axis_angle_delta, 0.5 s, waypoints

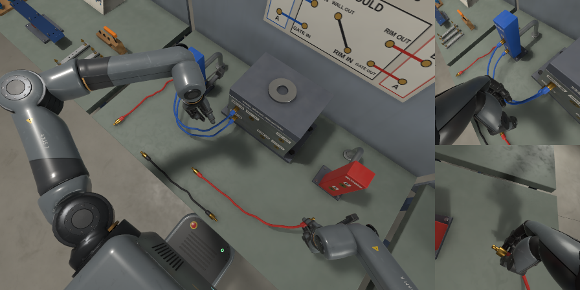R 441 -238 84, 34 47 -82, -33 -76 -57, 11, tips 16 34 123, 25 62 125, 6 61 124, -14 43 56. L 495 244 215, 2 -54 -84, -13 -83 54, 30, tips 17 -23 123, 26 -70 124, 6 -70 124, -13 -40 67. Base. Camera 250 6 871, 27 21 -94, 63 -78 0

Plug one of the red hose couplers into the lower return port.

right position: 7.0 -1.2 -1.4; rotation: 0.43 -0.12 0.90 23.5; gripper: 0.0; thumb: 0.5 3.6 -1.8; index: -0.2 -2.0 -0.8; middle: 0.0 -1.7 -0.8; ring: 0.0 0.0 0.0
left position: 0.0 0.0 0.0; gripper: 3.0; thumb: 0.0 0.0 0.0; index: 0.0 -0.1 0.0; middle: 0.0 0.0 0.0; ring: 0.0 0.0 0.0
base: 0.0 0.0 0.0
